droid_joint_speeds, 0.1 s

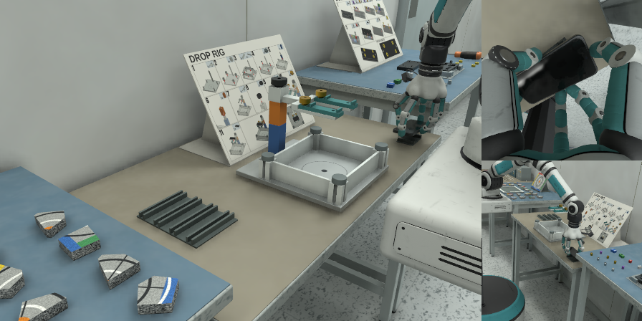R joints 64 50 80 0 50 117, 338 -567 48, 0 0 -100, -100 1 0, 43, tips 0 -55 147, 63 -17 147, 7 14 147, -12 13 148, -73 -23 147. Torso joints 625. Base. Camera 36 642 471, 56 -71 -42, -79 -62 0

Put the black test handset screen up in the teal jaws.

[-0.03, -0.20, 0.15, 0.00, 0.05, 0.03, 0.82, 0.000, 0.000, 0.000, 0.000, 0.000, 0.000, 0.000, 0.000, 0.000, 0.000, 0.000, 0.000, 0.000, 0.000, 0.000, 0.000, 0.000, 0.000, 0.00]
